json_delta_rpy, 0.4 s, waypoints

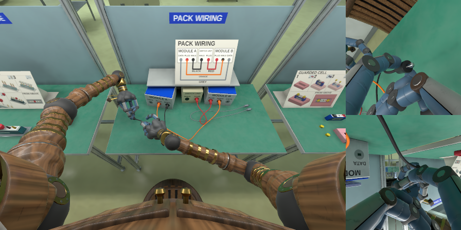R 538 174 148, 66 61 -44, -21 71 67, 0, tips 0 35 115, 25 0 179, 0 -8 140, -25 0 179. L 598 284 126, -73 -30 -62, -20 95 -23, 0, tips 0 -35 114, 19 1 181, 0 8 139, -16 2 180. Base. Head 0 56. Camera 108 2 878, 55 0 -83, 0 -100 0

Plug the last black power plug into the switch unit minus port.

{"right": {"position": {"x": 12.4, "y": 46.5, "z": -10.5}, "rotation": {"roll": -0.9, "pitch": -2.1, "yaw": 2.7}, "thumb": {"thumb_x": 0.0, "thumb_y": -0.7, "thumb_z": 6.1}, "index": {"index_x": 0.0, "index_y": 0.3, "index_z": 0.4}, "middle": {"middle_x": 0.3, "middle_y": -7.8, "middle_z": -12.4}, "ring": {"ring_x": -0.1, "ring_y": -0.1, "ring_z": 0.4}}, "left": {"position": {"x": -0.6, "y": 0.2, "z": -0.2}, "rotation": {"roll": 0.0, "pitch": 0.1, "yaw": 0.0}, "thumb": {"thumb_x": 0.0, "thumb_y": 0.2, "thumb_z": 7.0}, "index": {"index_x": -8.4, "index_y": 0.8, "index_z": -4.4}, "middle": {"middle_x": 0.2, "middle_y": 8.4, "middle_z": -12.3}, "ring": {"ring_x": 8.0, "ring_y": -0.5, "ring_z": -4.0}}}
